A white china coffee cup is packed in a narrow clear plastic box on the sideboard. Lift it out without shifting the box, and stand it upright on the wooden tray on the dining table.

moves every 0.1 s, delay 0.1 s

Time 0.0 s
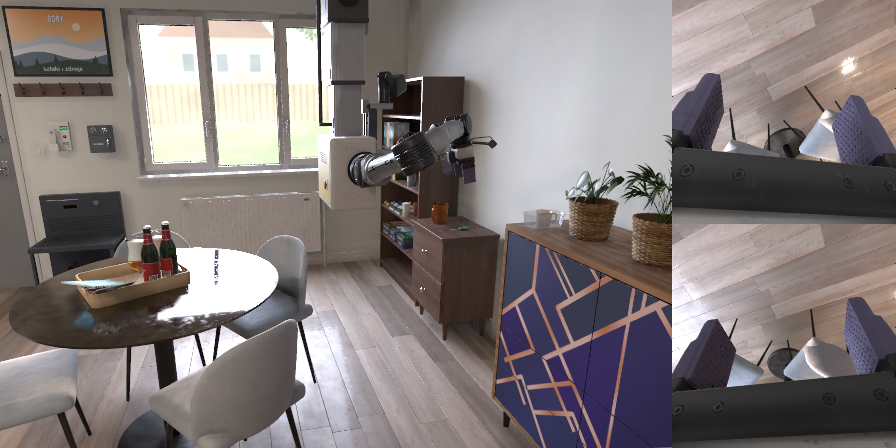C514 R609562635520598506502506400094e554532567 L620571738517594470466477409094e583559822

hold
B502500504
B506500515
B511500530
B516500545
B520499556
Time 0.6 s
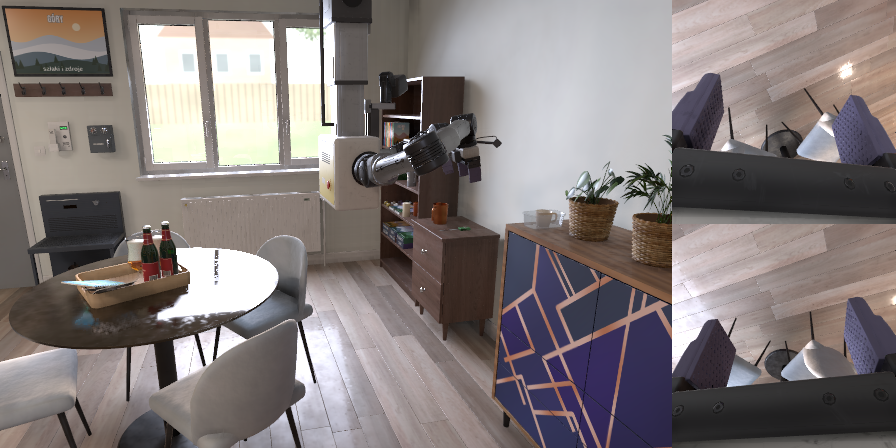C514 R617562642520598507509505401094e563532570 L621571745519594471472477407094e580559826

B524498564
B526497569
B526495571
B524494568
B522494563
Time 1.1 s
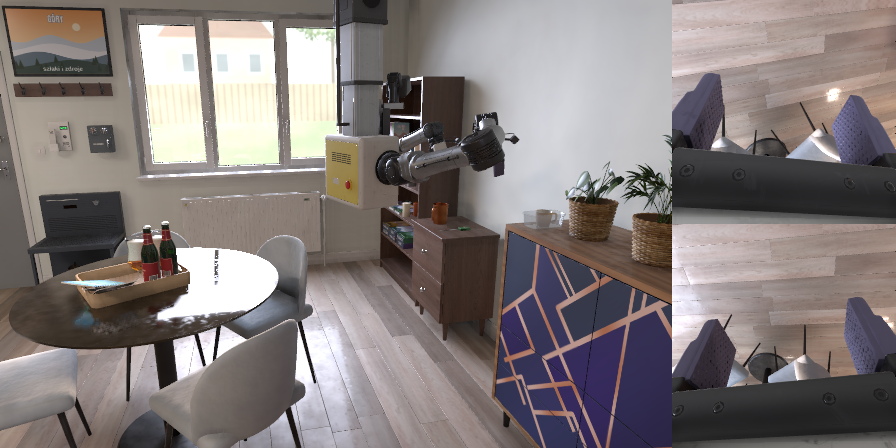C514 R644562674517598512534505406094e608532590 L622571775525594477496477403094e563559842

B519494554
B514494543
B509496529
B504498514
hold
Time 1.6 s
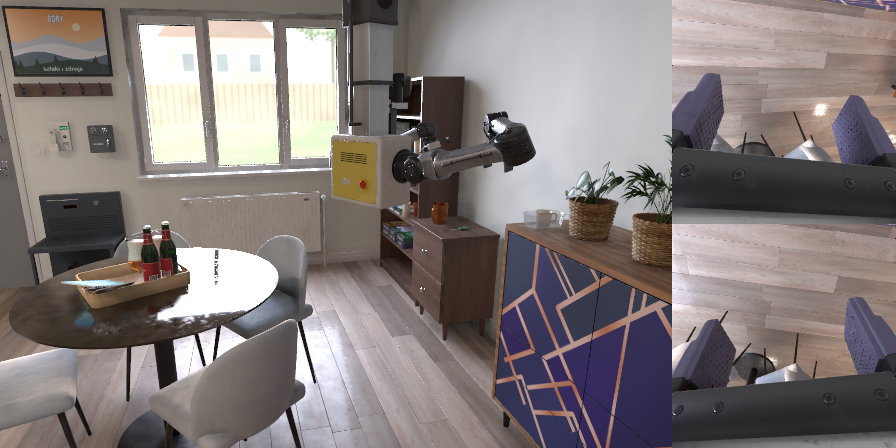C514 R657562697515598515549505413094e640532611 L619571792529594481512477403094e547559849

hold
hold
hold
hold
hold
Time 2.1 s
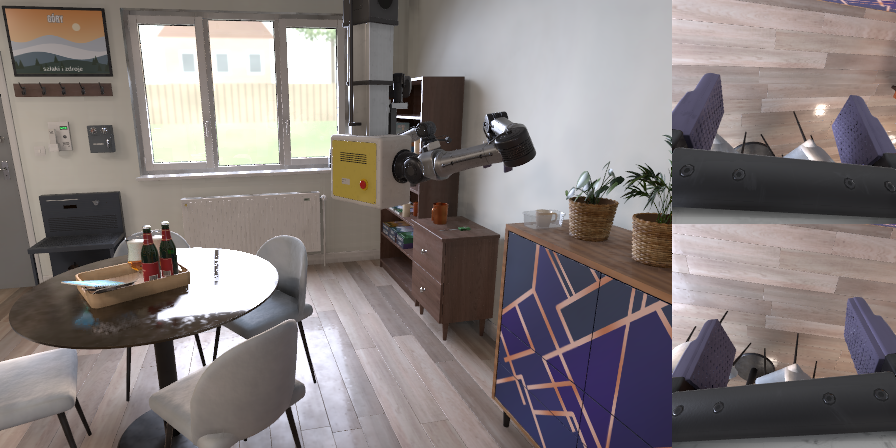C514 R657562696515598515549506413094e640532610 L618571792529594481512477403094e547559849

R505502501500497499460
R511505502500493498460
R518509503500489496460
R523511503500486495500
R525512504500484494500
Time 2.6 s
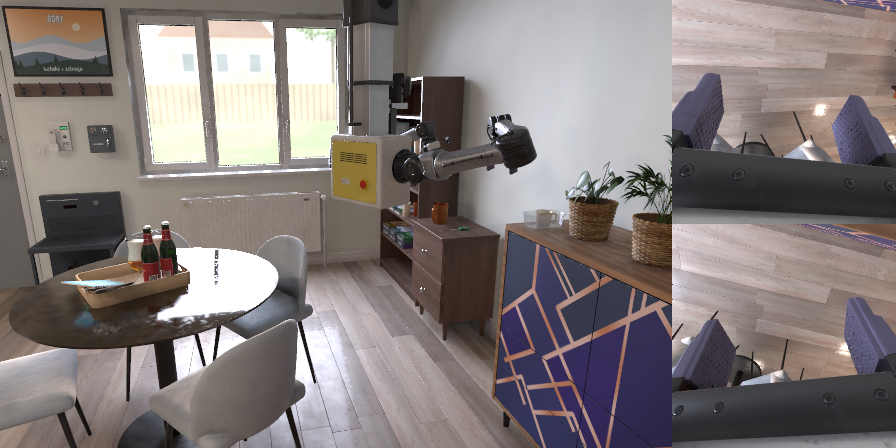C514 R663565697517597517560503420091e641533611 L618571792529594481512477403094e547559849

R526513504501483494460
R527513504502483494460
R527513505502483494464
R526513504502484494500
R525513503502484494500
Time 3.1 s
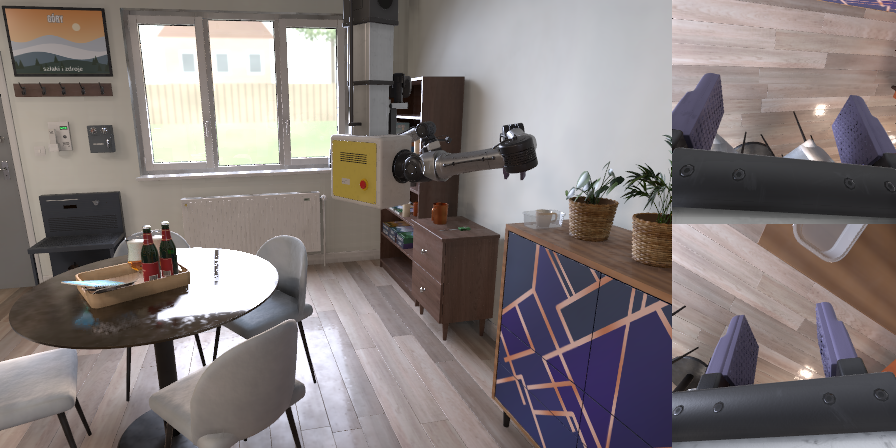C514 R677572700521595525582497443046e643538611 L618571792529594481512477403094e547559849

R524513504503483495500
R525513505503483495500
R526514504503483495500
R525513504504483495500
R525513505504484495500
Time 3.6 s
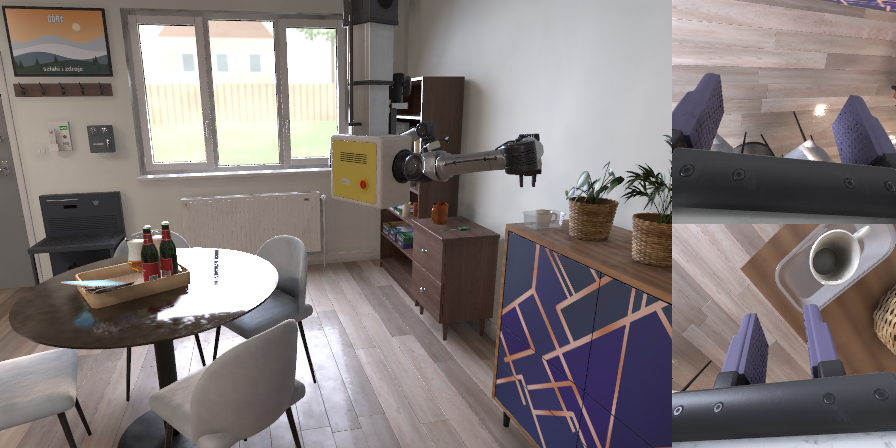C514 R693580703519590539596491475033e645540613 L618571792529594481512477403094e547559849

R526512506504484496500
R525511506505484496500
R523510505505484496500
R518510503503487498500
R513507502502491498500
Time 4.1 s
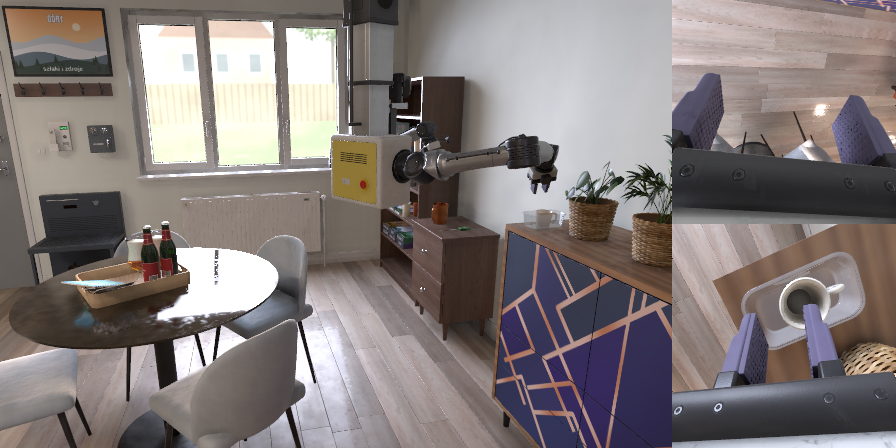C514 R705586706511586550599486503033e650537619 L618571792529594481512477403094e547559849

R507503501
hold
hold
hold
R499509502499497500500
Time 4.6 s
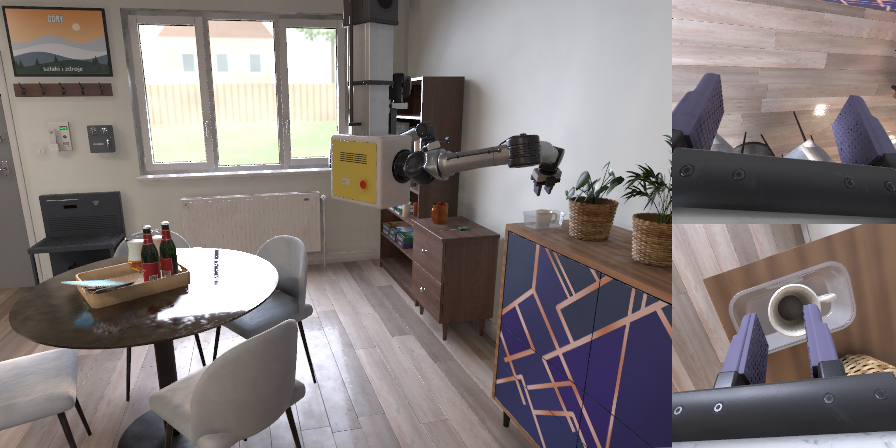C514 R707587707510585551599485506033e650537620 L618571792529594481512477403094e547559849

R498518503498494500500
R498526503497492500500
R498531502496492500500
R499531501497494499500
R499526501498496499500
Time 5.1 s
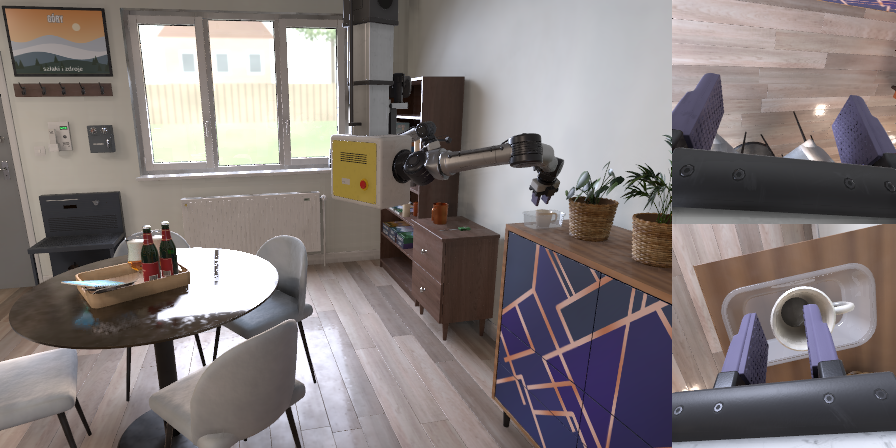C514 R706601708504588547597485519033e654537625 L618571792529594481512477403094e547559849

R499521500499498500500
R500517500
R500515500
R500513500
R500507500
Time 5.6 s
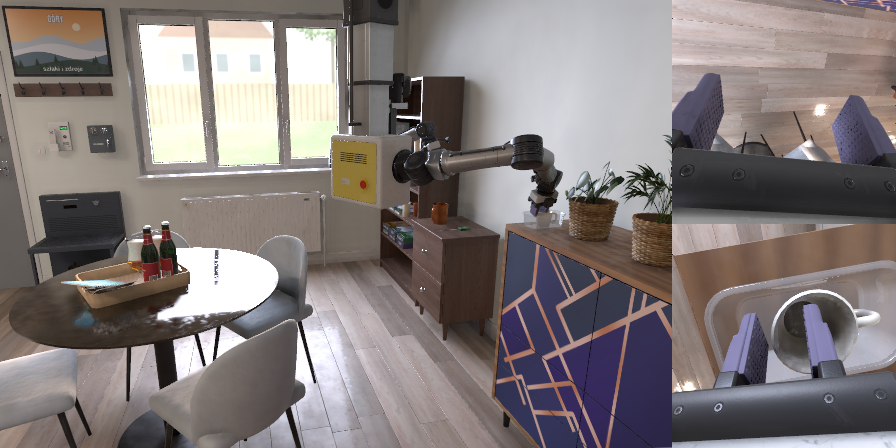C514 R706610708503588547597485521033e656538627 L618571792529594481512477403094e547559849

R500502500
hold
hold
R500500500500500500492
hold
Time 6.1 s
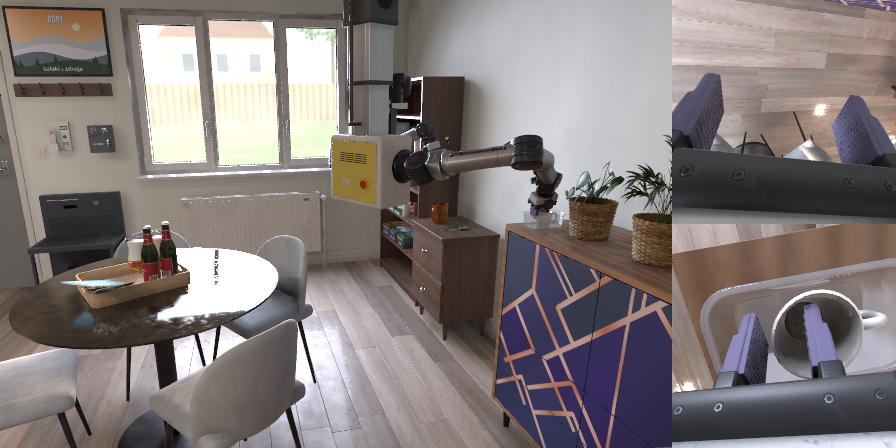C514 R706611708504588547597485521033e656538628 L618571792529594481512477403094e547559849

hold
hold
R500500500500500500492
hold
R499500500500500500493
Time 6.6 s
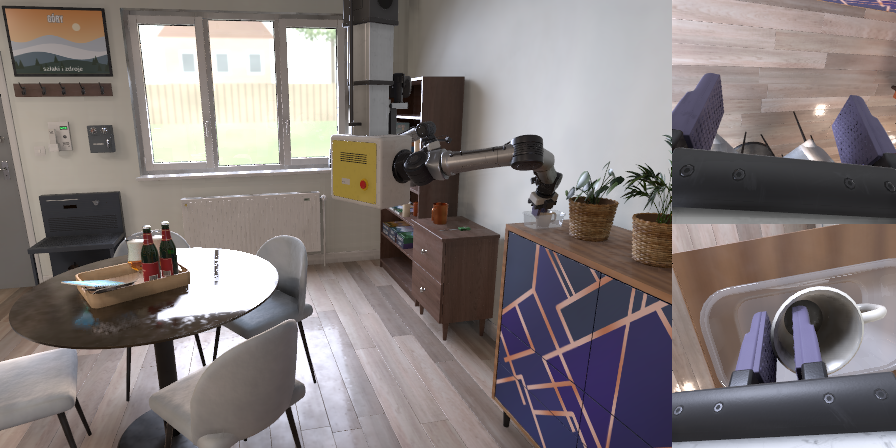C514 R706611708504588547597485521017e656538628 L618571792529594481512477403094e547559849

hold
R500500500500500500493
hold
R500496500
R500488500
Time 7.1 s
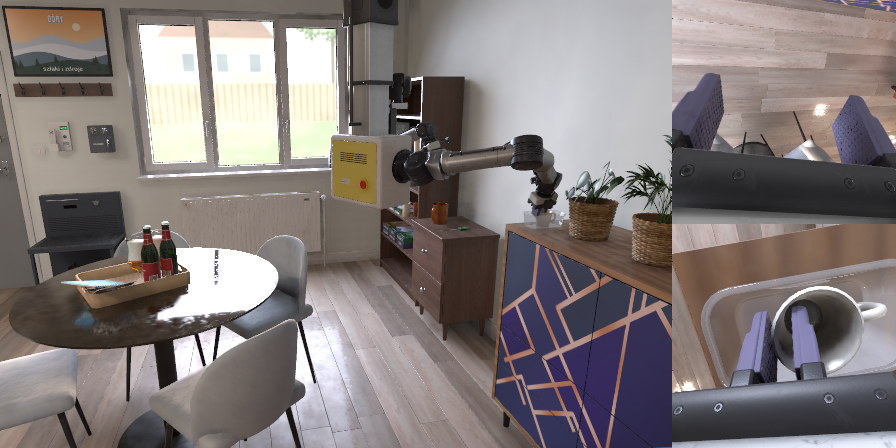C514 R706611708504588547597485521016e656538628 L618571792529594481512477403094e547559849

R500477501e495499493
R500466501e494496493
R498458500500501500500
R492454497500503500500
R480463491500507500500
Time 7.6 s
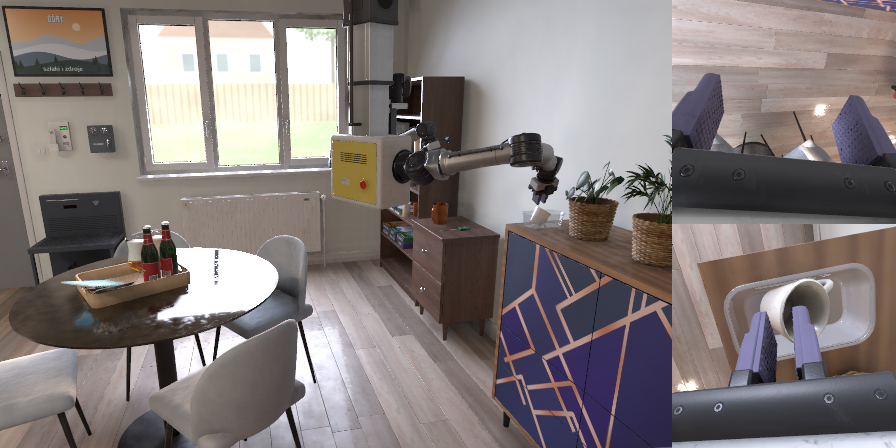C514 R704592708505588547597484519017e652535623 L619571792529594481512477403094e547559849

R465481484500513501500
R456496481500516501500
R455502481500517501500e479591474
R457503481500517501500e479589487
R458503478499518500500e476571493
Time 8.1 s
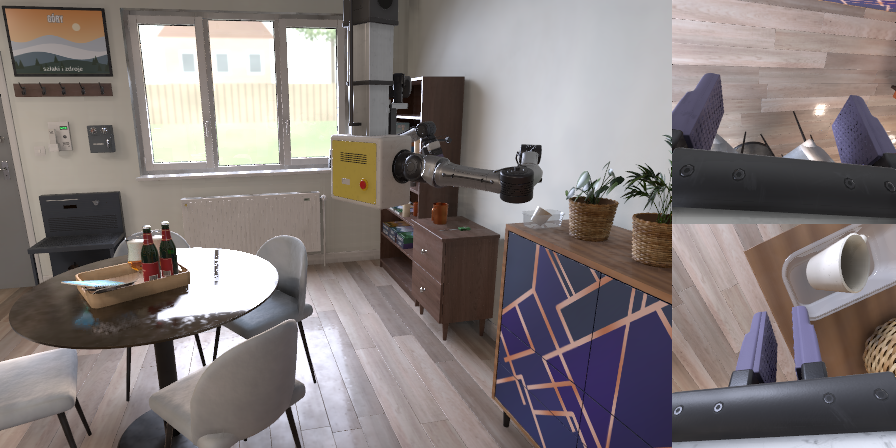C514 R685587698516588545599485494017e642561608 L618571792529594481512477403094e547559849

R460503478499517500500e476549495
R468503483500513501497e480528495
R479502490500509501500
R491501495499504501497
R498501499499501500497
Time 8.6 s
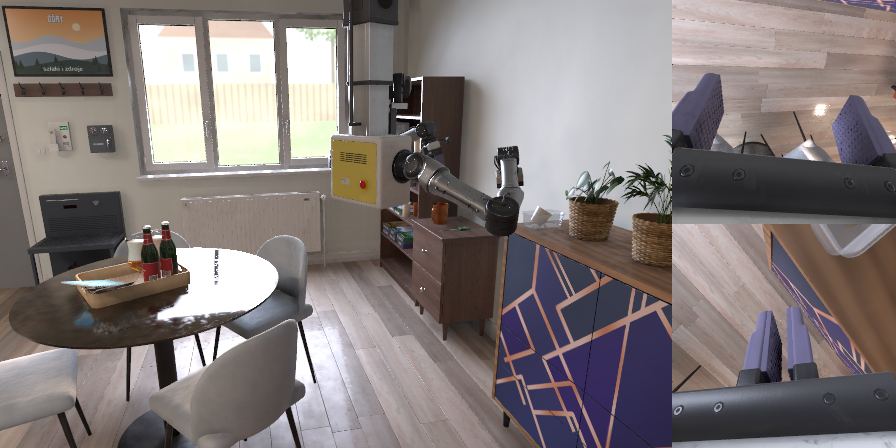C514 R669587690527588539594485470009e631586605 L618571792529594481512477403094e547559849

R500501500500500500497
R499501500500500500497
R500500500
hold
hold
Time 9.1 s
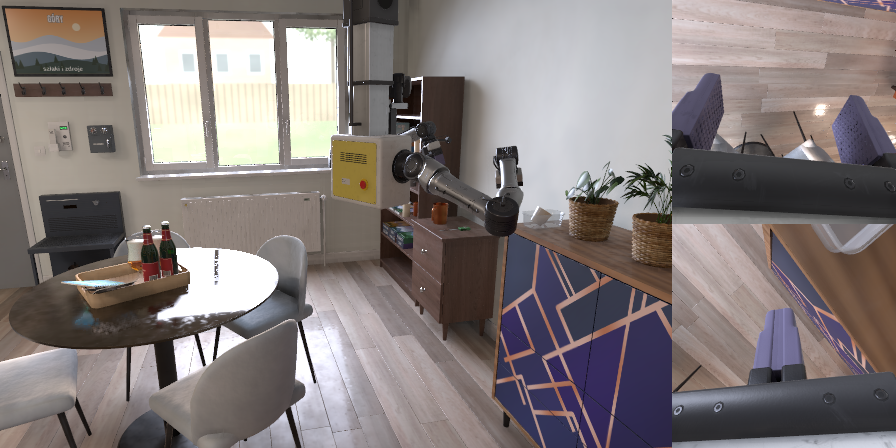C514 R669588689527588539594485470000e631586605 L618571792529594481512477403094e547559849

hold
hold
R508500505499500503536
R517499510499500507500
R527498514498500511500
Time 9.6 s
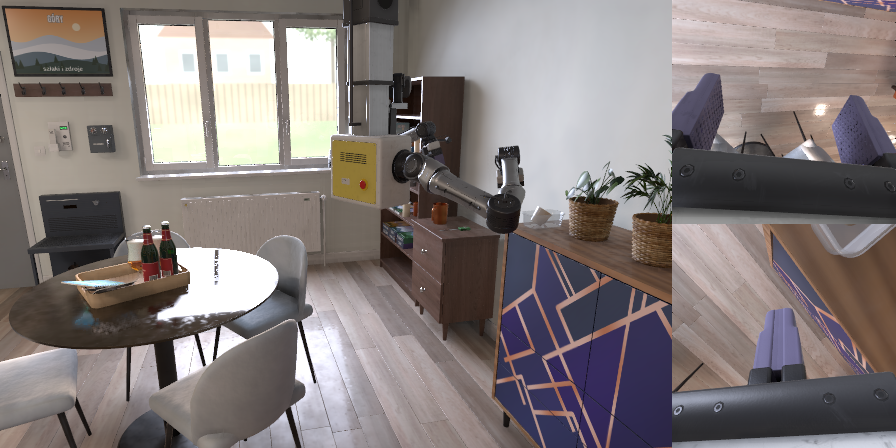C514 R671588691524589538595487470000e633584605 L618571792529594481512477403094e547559849

R533499518497501515500
R536498519497501516500
R537497518497501516500e526411530
R538498518497501516500
R539501520498501517500
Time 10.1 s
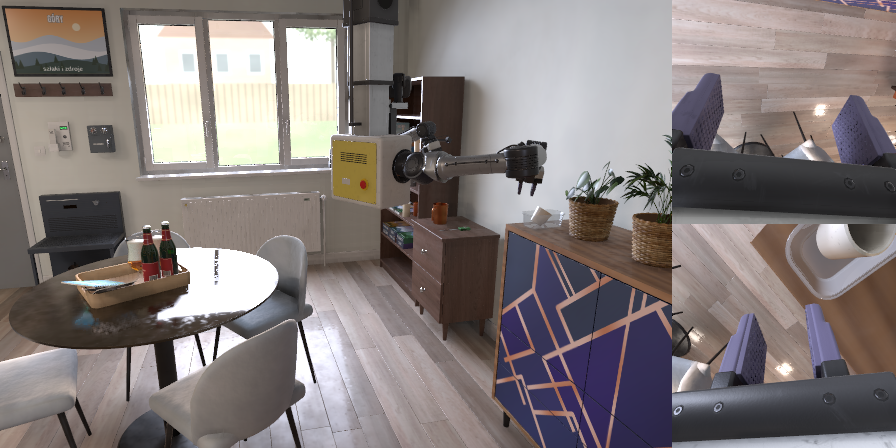C514 R689587701498595531594513469036e647544614 L619571792529594481512477403094e547559849

R539501517498501516500
R537503514498501515500
R530503510498501513500
R521503508499500509500
R511502504499500505500
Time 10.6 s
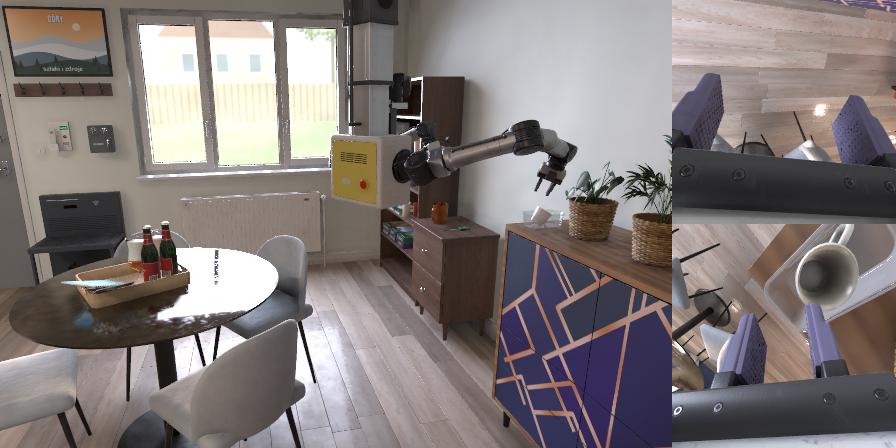C514 R708588709472592527587537466036e660527642 L619571792529594482512477403094e547559849

hold
hold
hold
hold
R502511502501502498500
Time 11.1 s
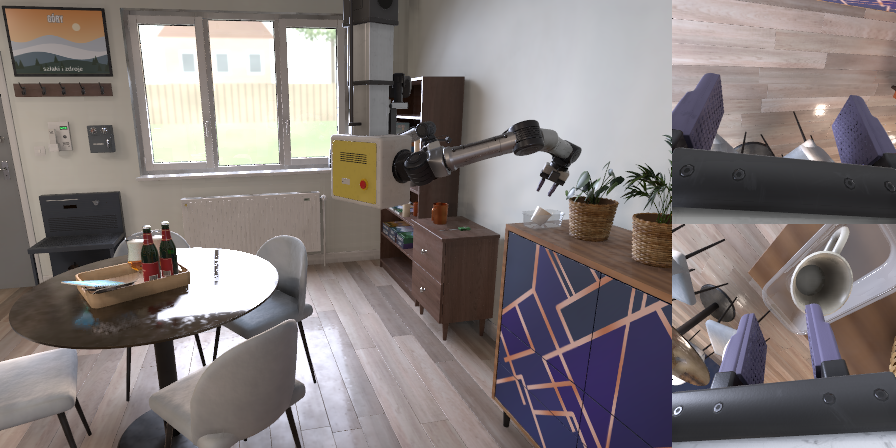C514 R709588709469591526586539466036e662528647 L618571792529594481512477403094e547559849

R503522504503503497500
R501530505503504497500
R498533505503504497500
R496528503502503498500
R495520500
